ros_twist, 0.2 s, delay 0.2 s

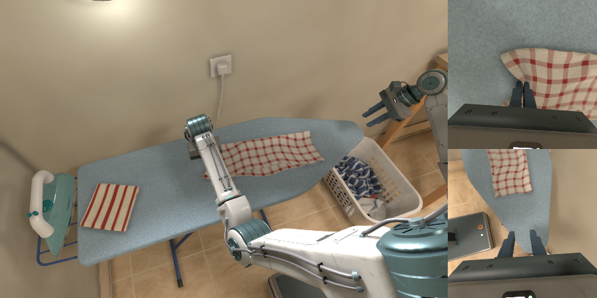R 529 -182 1005, 22 48 -85, 97 -19 14, 30. L 610 395 894, 0 -8 -100, -11 -99 8, 3. Camera 98 486 1714, 55 -16 -82, -31 -95 -2

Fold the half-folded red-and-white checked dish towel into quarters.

right_twist: {linear: {x: 0.000, y: 0.000, z: 0.000}, angular: {x: 0.00, y: 0.00, z: 0.00}}
right_gripper: {position: 0.030}
left_twist: {linear: {x: 0.023, y: 0.198, z: 0.129}, angular: {x: 0.12, y: -0.17, z: -0.01}}
left_gripper: {position: 0.005}
